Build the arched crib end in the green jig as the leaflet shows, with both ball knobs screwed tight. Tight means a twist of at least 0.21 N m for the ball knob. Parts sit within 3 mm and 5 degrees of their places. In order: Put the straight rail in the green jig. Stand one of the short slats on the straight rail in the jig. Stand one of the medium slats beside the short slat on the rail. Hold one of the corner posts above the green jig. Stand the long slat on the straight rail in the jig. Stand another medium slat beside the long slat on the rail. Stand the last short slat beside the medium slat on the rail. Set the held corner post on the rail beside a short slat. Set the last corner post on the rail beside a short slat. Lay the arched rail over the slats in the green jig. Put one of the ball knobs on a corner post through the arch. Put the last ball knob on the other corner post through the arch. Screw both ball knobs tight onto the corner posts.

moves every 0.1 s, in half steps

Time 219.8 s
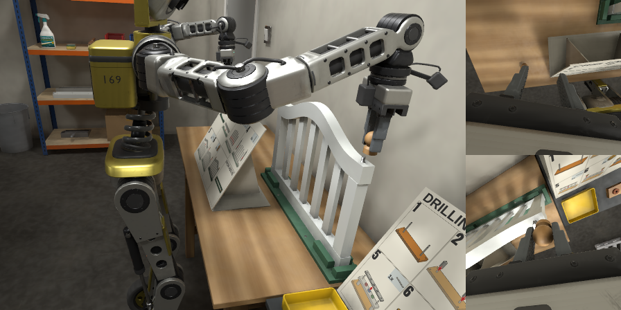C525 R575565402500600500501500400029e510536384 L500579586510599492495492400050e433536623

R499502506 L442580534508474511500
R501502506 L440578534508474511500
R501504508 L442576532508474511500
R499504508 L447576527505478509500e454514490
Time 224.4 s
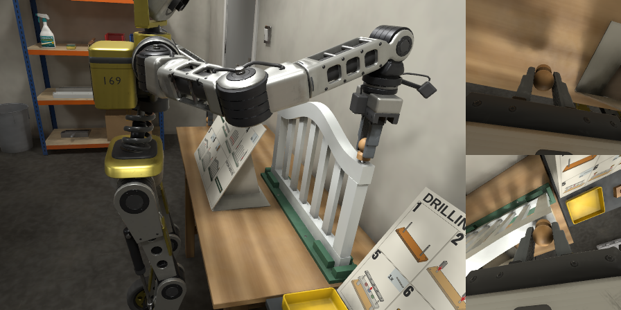C525 R575570406500600500501500400029e510538384 L482623597500600501525501403029e420542622

L522402497498486500500
L522400497498484500500
L522398497500484502500
L522400495500484502500
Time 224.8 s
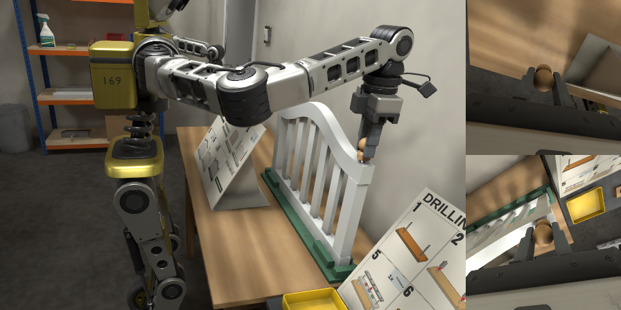C525 R575570406500600500501500400029e510538384 L487601596500600500536500407029e419541621

R500502500 L525404489500482500500
L530414482500478500500
L539424473500474502500
L551432461500470502500e580476508
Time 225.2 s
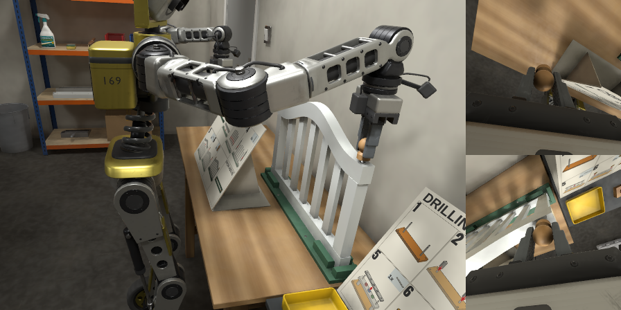C525 R575570406501600500501500400029e510538384 L492585593500600500549500413029e427539623

L560436450500468500500
L563442445500466500500e596462495
L563448445500464500500
L563448443500462500500
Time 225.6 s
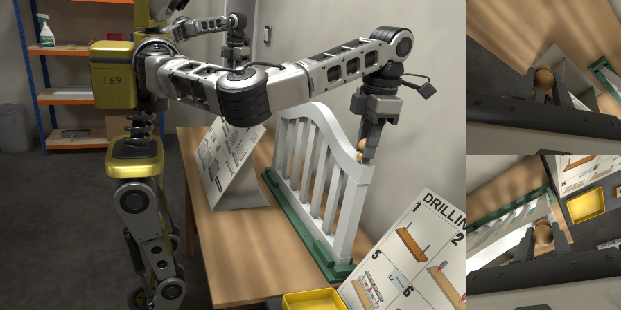C525 R575570406500600500501500400029e510538384 L505573582499600501569501428029e448532622

L563450441498462500500
L563454441500464498500
R502502500 L561458442500464498500
L553468441500466500500
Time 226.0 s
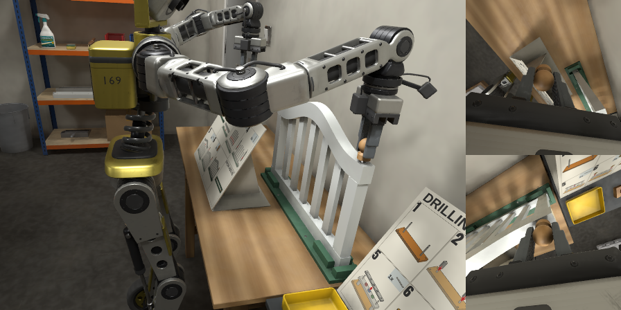C525 R575570406500600500501500400029e510538384 L520562568499600500588501452029e466524616

L546480439500466500500
L542492436500466498500
L540498434500466498500
L537502433500468500500e551478455
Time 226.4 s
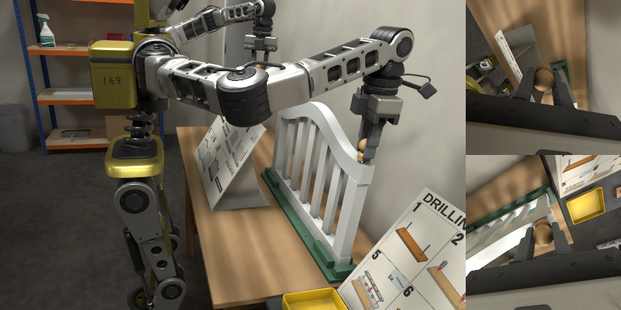C525 R575570406500600500501500400029e510538384 L529560554499600500597501475029e479519607

L536502433498468500500
L537502433500468498500
L538504434500468498500
L538506434500468500500
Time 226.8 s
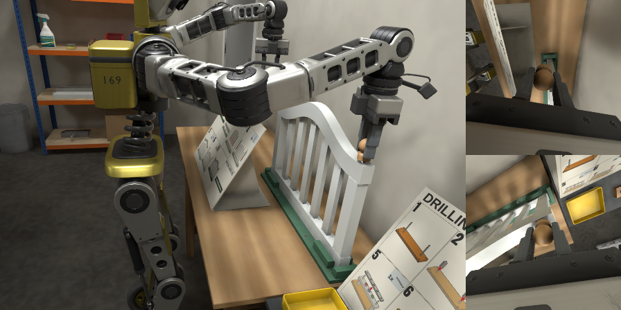C525 R575570406500600500501500400029e510537384 L537561539500600500600500499029e490516596

R498500500 L536504437500468500500
L532504439500470498500
L529506442500476498500
R500500500 L524508452498484500500
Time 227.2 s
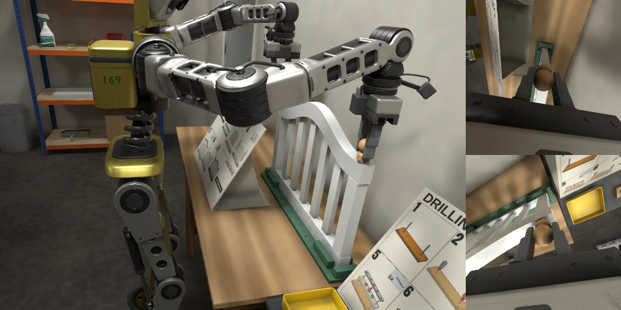C525 R575570406501600500501500400029e509537384 L544562527500600500598500519029e498514584

L519510461498490500500
R500502500 L516512470
R500500500 L513514474
L511514476
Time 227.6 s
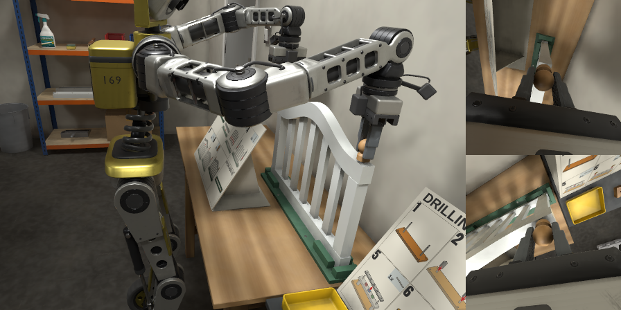C525 R575571406500600500501500400029e509538384 L547564521499600499598501522029e501516577

L511514476
L510512481
L504508487
hold
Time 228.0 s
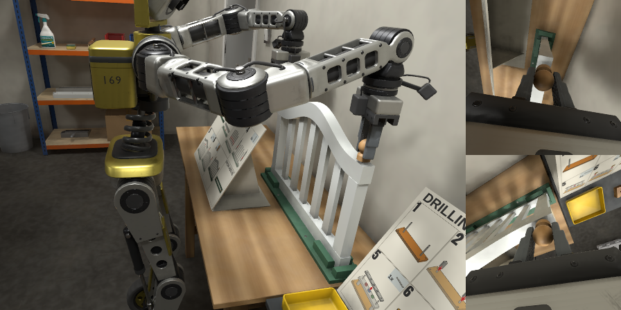C525 R575571406500600500501500400029e509538384 L548567517500600499598501522029e503517573

hold
L500500500
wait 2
R500502500 L500502500
L500504500
L500508498
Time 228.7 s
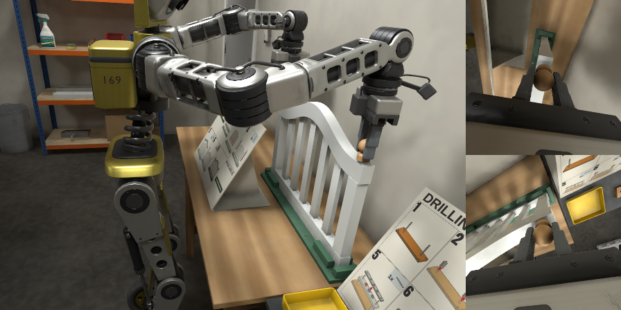C525 R575571406500600500501500400029e509538384 L548567517500600499598501522029e503517573

L500510498
R502504500 L500510498
L500508500
L500508500502500500500
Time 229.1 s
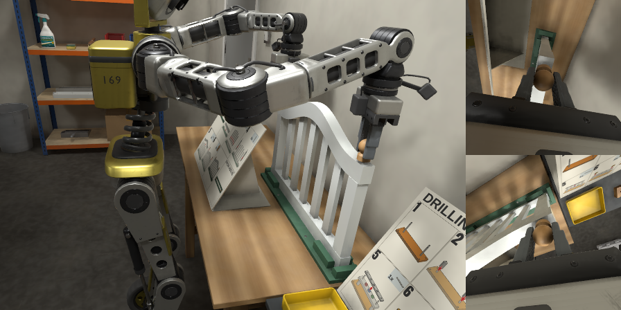C525 R575571406500600500501500400029e510538384 L548569516500600499598500522029e504518573

R502506500 L500512500
L502514500
L502516502
hold
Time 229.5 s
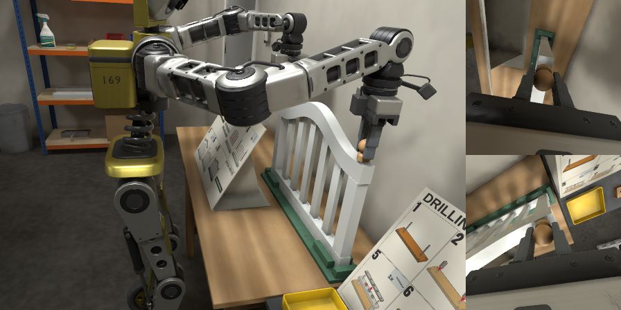C525 R575571406501600500501500400029e510538384 L548569516501600500598500521029e504518573

hold
hold
L503512504
L503508504
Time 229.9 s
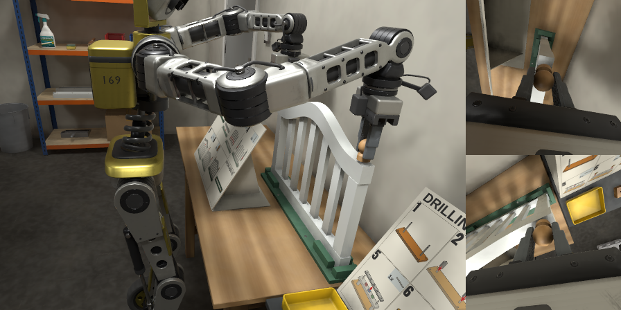C525 R575571406501600500501500400029e510538384 L549569516500600500598500521029e504518573

L501506504
L501502504
L503500504
L502498502
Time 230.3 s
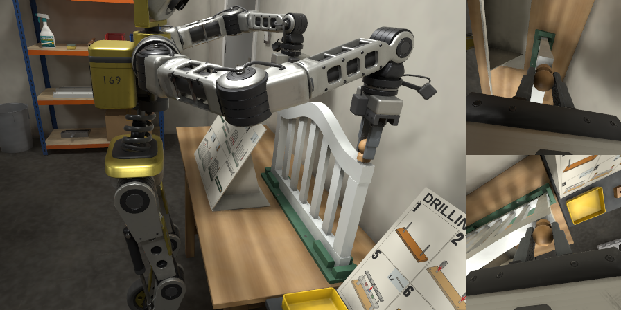C525 R575571406500600500501500400029e510538384 L549569517500600500598500522029e504518573

L502496500
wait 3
L500502500
hold
hold
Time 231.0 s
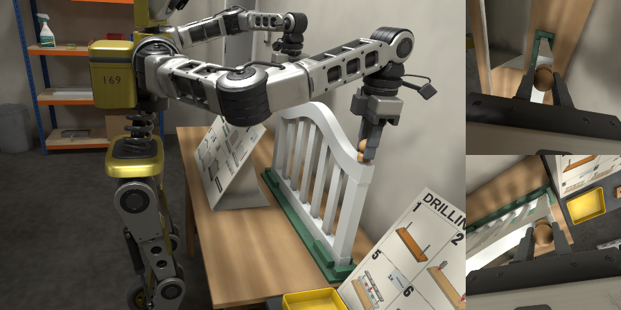C525 R575571406500600500501500400029e510538384 L549569517500600500598500521029e504518573

L502504500
hold
L502504500
hold
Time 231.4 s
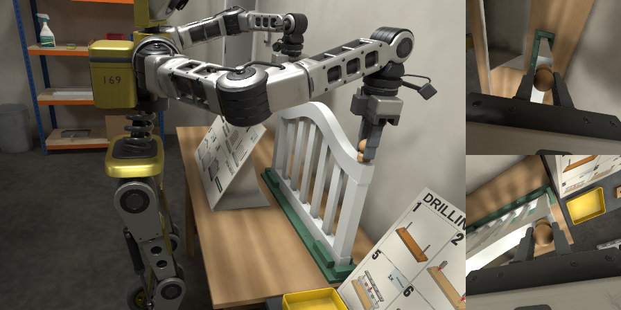C525 R575571406500600500501500400029e510538384 L549569517500600500598500522029e504518573

L502504498
hold
L500502500
hold
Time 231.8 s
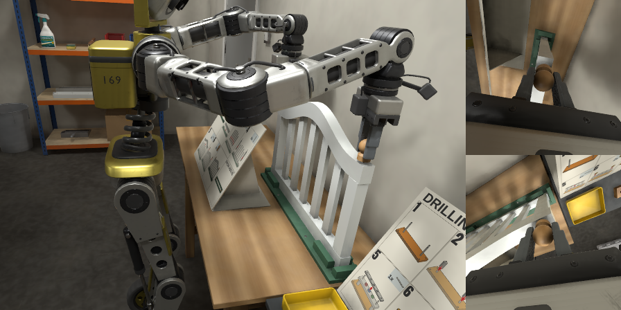C525 R575571406500600500501500400029e510538384 L549570516500600500598500522029e504518573

hold
hold
R502506500498500500504 L502502500500500500504
L500504500
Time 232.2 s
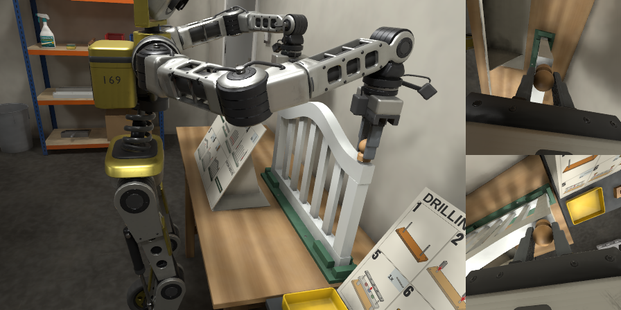C525 R575571406501600500501500400029e510538384 L549570517500600500598500522029e504518573

L500506500
hold
L502504500
R500506500500506502500 L502506500500506500500
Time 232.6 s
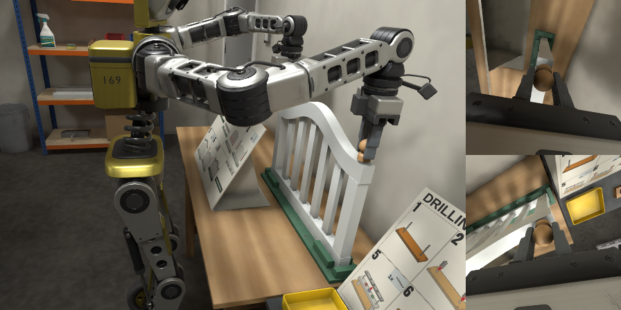C525 R575571406500600500501500400029e510538384 L549571517500600500598500521029e504518573

R500506500500542500500 L502504500500542500500
R500506500500582500500 L500502500500582500500
R500506500500602500500 L500502500500600500500
R500506500500606500500 L502502500500604500500
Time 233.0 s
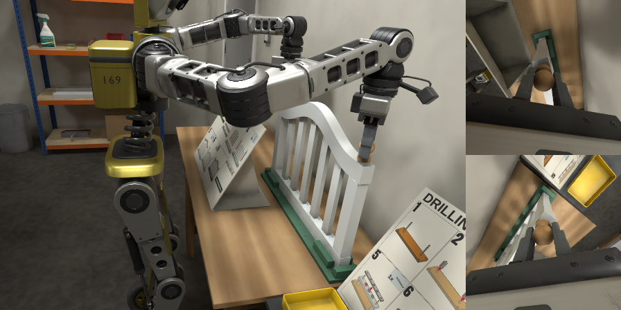C525 R575571406500600499446500416029e510538384 L549571517500600500593500464029e504520573

R500506500500606500500 L502502500500604500500
R502508500500606500500 L500502500500604500500
R502508500502606500500 L500502500500606500500
R500506500502606500500 L502502500500606500500
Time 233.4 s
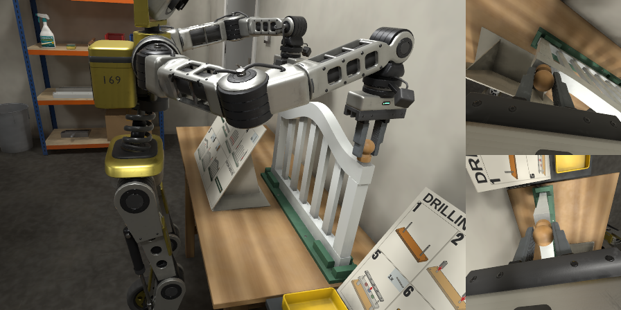C525 R575571406500600500403500478029e510538384 L549571517500600500541500409029e505523574

R500506500500606500500 L502502500500604500500
R500506500500606500500 L502502500500604500500
R500506500500606500500 L502502500500606500500
R500506500500606500500 L502502498500606500500
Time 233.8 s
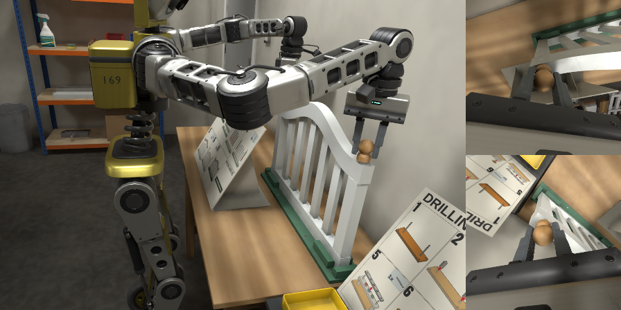C525 R575571406500600500414501552029e510539384 L549571517500600500466500406029e505525574

R502506500500606500500 L500502498500604500500
R502506500500606500500 L500502500500604500500
R500506500500606500500 L500502500500604500500
R500506500500606500500e497498496 L500502500500604500500
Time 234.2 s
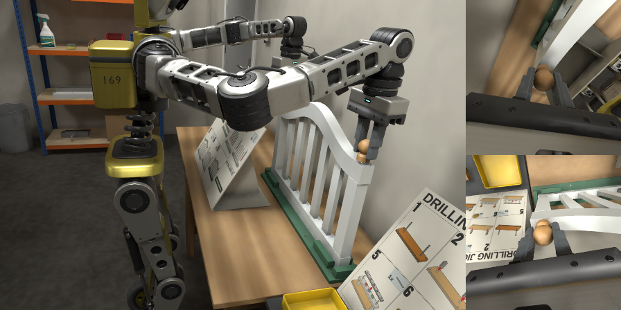C525 R575571406500600500466500594029e510540385 L549571517500600500415500447029e506527574

R502506500500606500500 L500502498500606500500
R502506502500606500500 L502502498500606500500
R500506502500606500500 L502502498500604500500
R500506502500606500500 L502502498500604500500
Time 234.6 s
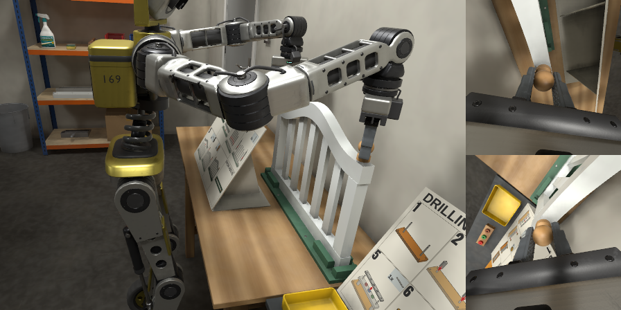C525 R575571406500600499550500587029e510539385 L549571517500600500405500531029e506528574

R500506500500606500500 L500502500500606500500
R500506500500606500500 L500502500500606500500
R500506502500606500500 L502502500500604500500
R500506502500606500500 L502502500500604500500
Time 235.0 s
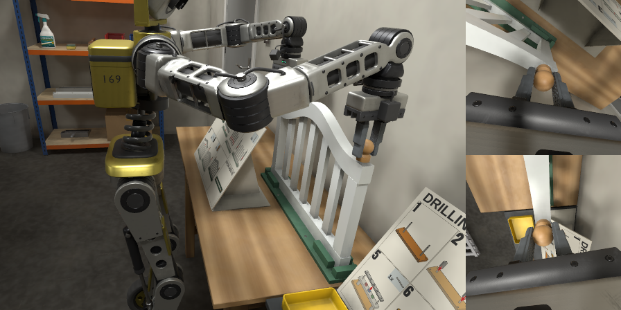C525 R575571406500600499596500528029e510540385 L549571517500600500453500588029e506529574

R502506500500606500500 L502502498500604500500
R502506500500606500500 L500502498500606500500
R502506500500606500500e497498496 L500502498500606500500
R500506500500598500500 L502502500500598500500
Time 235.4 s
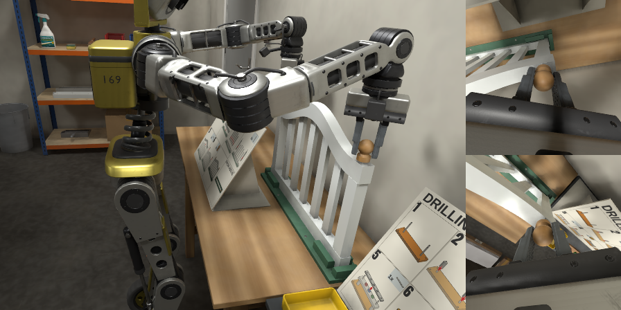C525 R575571406500600500592500462029e510540385 L549571517500600500519500598029e506530573

R500506500500562500500 L502502500500562500500
R502504500500524500500
hold
L500502500500500500500
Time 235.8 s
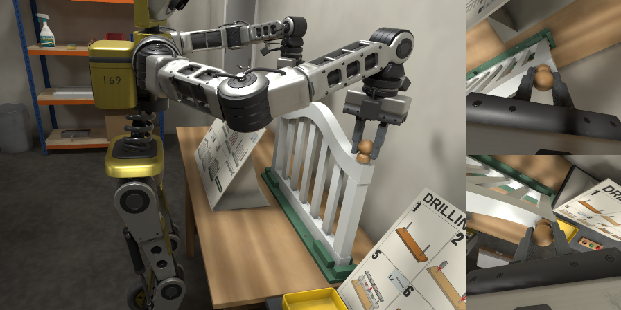C525 R575571406500600500578500438029e510540385 L549571516500600500545500589029e507531573

R500504502500500500514 L500502500500500500514
R500504502500500500512 L502502500500500500512
hold
L500500500
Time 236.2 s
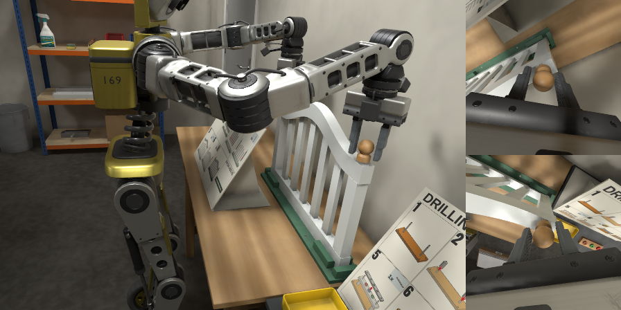C525 R575572406500600500578500438041e510540385 L549572516500600500545500589041e507531573

R500500500500494500500 L498500500500492500500
R502500498500454500500 L500500500500454500500
R502500498500412500500 L500500500500412500500
R500498500500392500500 L500500500500392500500
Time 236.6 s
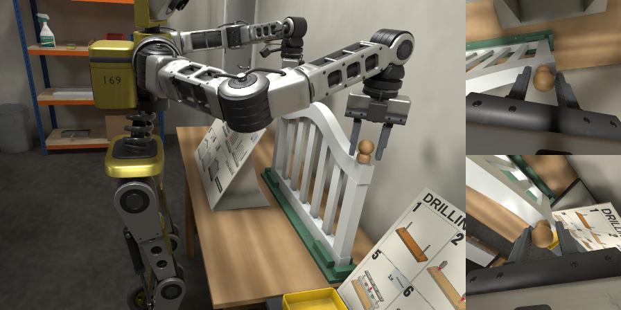C525 R575571406500600500597500476041e510540385 L549572516500600500504500600041e506530573

R500498502500388500500 L500500500500388500500
R500500502500388500500 L500498500500388500500
R500500500500388500500 L500498500500388500500e498488500
R500500500500386500500 L500500500500386500500
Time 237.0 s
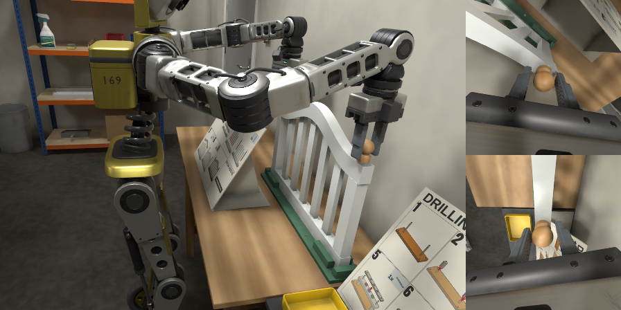C525 R575571406500600500584500555041e510540385 L549571517500600500429500570041e506529573

R500498500500386500500 L500500500500386500500
R500500500500388500500 L500500500500388500500
R500500500500388500500 L500500500500388500500
R500500500500386500500 L500500500500386498500
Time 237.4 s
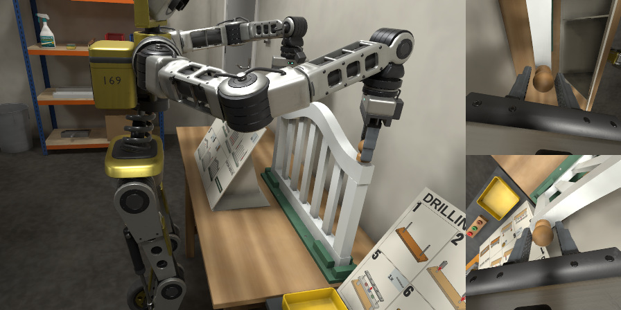C525 R575571406500600500526500597041e510540385 L549571517500600500400500505041e506527573

R500500500500386500500e498494498 L502500500500386498500
R498500500500388500500 L500500500500388500500
R498500500500388500500 L500500500500388500500
R500502500500388500500 L500502500500388500500
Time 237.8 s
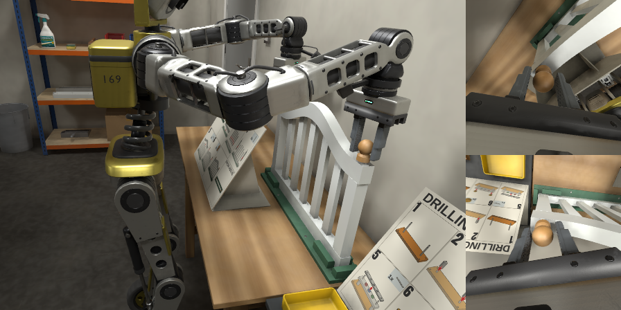C525 R575571406500600500437500578041e510539384 L549571517500600500437501423041e506526574

R502502500500388500500 L500500500500388500500
R500500500500388500500 L500500500500388500500
R500498498500386500500 L500500500500386500500
R500498498500386500500 L500500500500386500500
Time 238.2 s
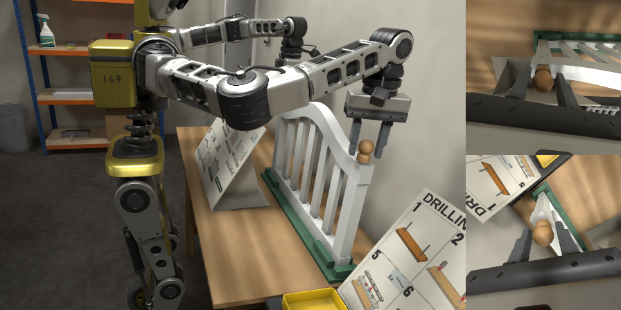C525 R575571406500600500401500516041e510539384 L549571517500600500504500400041e505524574

R500500500498388500500 L500500500500388500500
R500502500498388500500 L500500500500388500500
R500502500500388502500 L498500502500388500500
R500500500500388502500 L500500502500388500500
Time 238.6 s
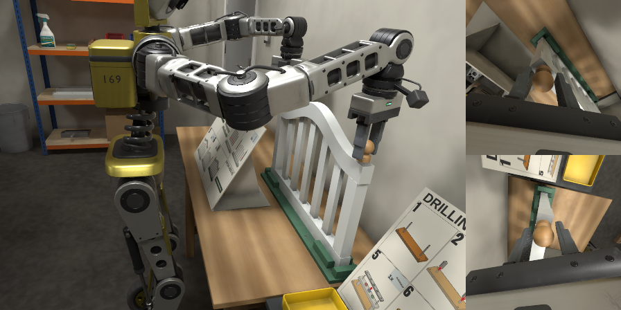C525 R575571406500600500421500439041e510539384 L549571517500600500576500435041e505522574

R500498502500386500500 L500500500500388500500e496482499
R500498502500386500500 L500500498500386500500
R500500500500396500500e498492498 L500500498500394500500e497490496
R500500500500434500500 L500500500500434500500
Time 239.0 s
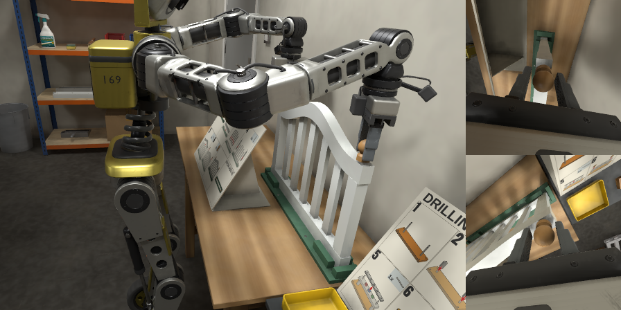C525 R575571406500600500497500400041e510538384 L549572517500600500598500518041e504519573

L500500502500476500500
R500500500500496500500 L500500500500496500500
R500500500500500500494 L500500500500500500494
L500500500
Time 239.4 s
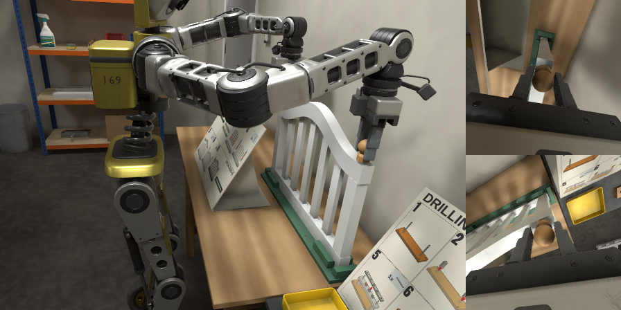C525 R575571406500600500501500400035e510538384 L549571517500600500598500522035e504519573

R500500500500500500494 L500500500500500500494
hold
R500500500500500500494 L500500500500500500494
hold
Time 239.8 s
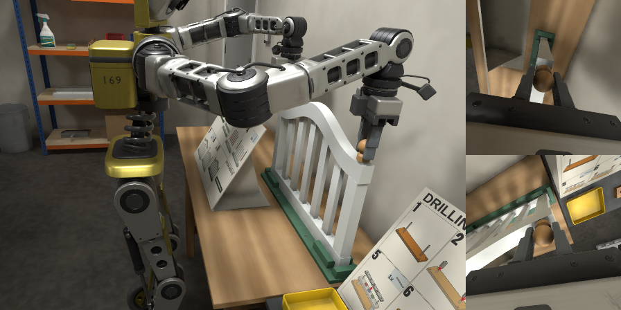C525 R575571406500600500502500400030e510538384 L549571517500600500598500522030e504519573

R500500500500508500494 L500500500500508500494
R500500500500546500500 L500500500500546500500
R500500500500588500500 L500500500500588500500
R500500500500608500500 L500500500500608500500
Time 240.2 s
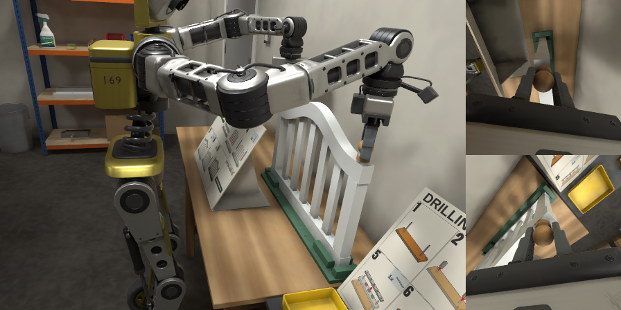C525 R575571406500600500460500408030e510538384 L549571517500600500598500479030e504520574

R500500500500612500500 L500500500500612500500
R500500500500614500500 L500500500500614500500
R500500500500614500500 L500500500500614500500
R500500500500612500500 L500500500500612500500
